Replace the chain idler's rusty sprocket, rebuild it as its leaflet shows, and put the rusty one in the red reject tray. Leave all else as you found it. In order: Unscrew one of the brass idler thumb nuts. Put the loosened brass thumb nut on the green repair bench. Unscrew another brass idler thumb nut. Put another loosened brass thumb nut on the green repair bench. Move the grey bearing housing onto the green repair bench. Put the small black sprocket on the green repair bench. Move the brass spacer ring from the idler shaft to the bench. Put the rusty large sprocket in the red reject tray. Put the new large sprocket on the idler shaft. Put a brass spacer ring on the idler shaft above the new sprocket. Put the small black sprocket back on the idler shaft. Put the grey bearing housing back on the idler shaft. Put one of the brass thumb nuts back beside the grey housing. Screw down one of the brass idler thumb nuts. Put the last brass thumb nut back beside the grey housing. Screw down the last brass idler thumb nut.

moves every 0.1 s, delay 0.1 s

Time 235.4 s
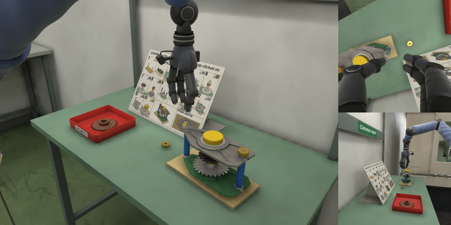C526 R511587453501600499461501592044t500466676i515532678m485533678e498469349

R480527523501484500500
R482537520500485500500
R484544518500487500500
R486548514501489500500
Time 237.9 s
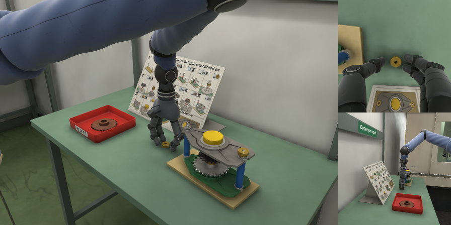C526 R498635468500600500430500571044t500465676i515532678m485532677e521497375

Rt500503501i500497501m500497501
Rt500511501i500489501m500489501
Rt500512500i500488500m500488500
R499501499t500513500i500487500m500487500
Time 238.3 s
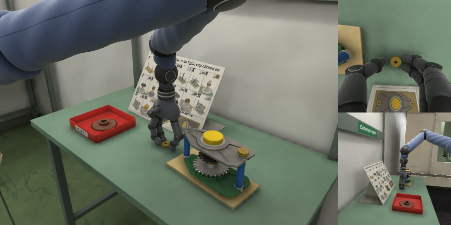C526 R498635468500600500430500571034t500471677i515527679m485527679e521497375

Rt500504499i500497499m500497499
Rt500510496i500492497m500493497
Rt500517493i500487495m500488495
R498499499t500519492i500486495m500486495
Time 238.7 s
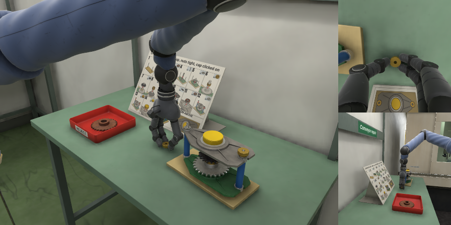C526 R498635467500600500430500571020t500478676i515520678m485520677e521497375

R498490499i500486495
R498478499501499500500t500517493
R500463499501495499500
R501452498500490500500
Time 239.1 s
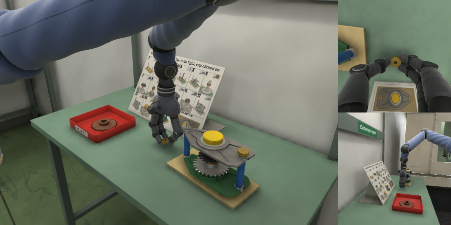C526 R498629467500600500429500570018t500479675i515520677m485520677e519494374

R503446495499482500500
R505445494500474500500
R506451492500466500500
R506459490499460500500
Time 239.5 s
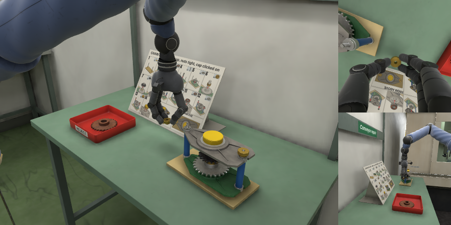C526 R500607465501600501410500544018t500479675i515520677m485520677e512481366

R506469490499457501500
R506478490500456501500
R506486489500455500500
R506492489500454500500
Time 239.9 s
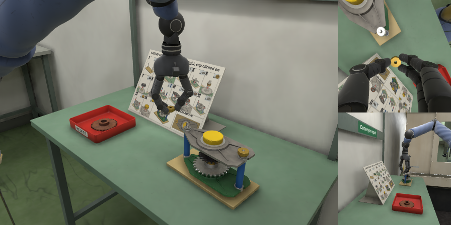C526 R503595461500600501402500480018t500479675i515520677m485519677e503470359

R505495490500455500500
R505495490500455500500
R506495489500455499500
R506495489500455499500
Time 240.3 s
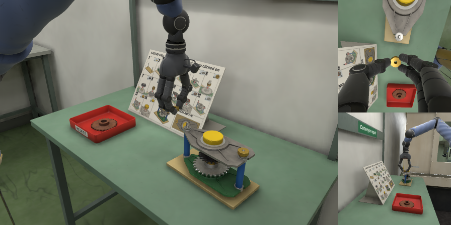C526 R506594457499600500437500422018t500479675i515520677m485519677e499465356

R505496489500455500500e490488497
R506496490500455500500
R506496490500455500500
R506496490500455500500
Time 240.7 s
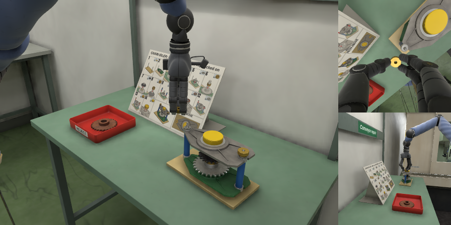C526 R509593452500600500500500400018t500479675i515520677m485519677e494459354

R506495490500455500500
R506495489500455500500
R506495489501455500500
R506496489500457500500
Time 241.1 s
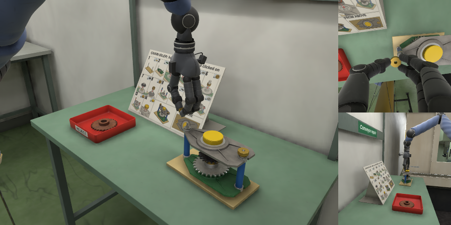C526 R512591448499600500563500422018t500479675i515520677m485519677e489454353

R505499491500463500500e503507492
R503504494500470500500e511518489
R501511496500482500500e512516496
R499514497500493500500
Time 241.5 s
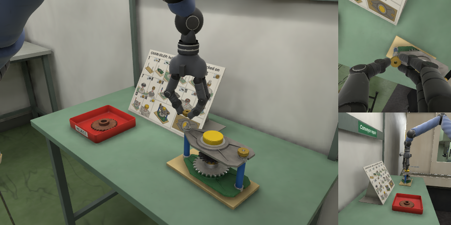C526 R515593444499600500593501463018t500479675i515520677m485519677e489456349

R497510500500498499500
hold
hold
R500498499500500500500
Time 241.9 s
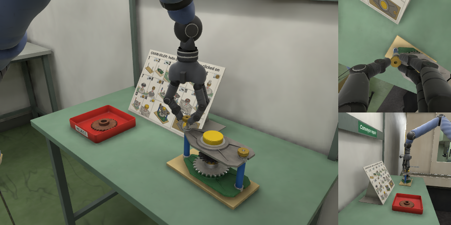C526 R514597444500600500594500467018t500479675i515520677m485519677e491458350

R500498499
hold
hold
R499499499
R500500499
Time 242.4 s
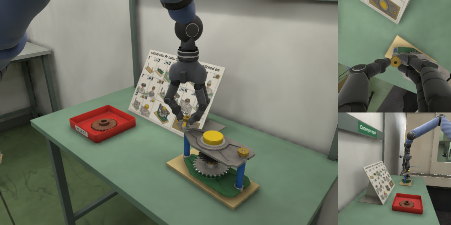C526 R515596444500600500594500467018t500479675i515520677m485519677e491458350

R501501499
R501502499
R500503499
R498503500
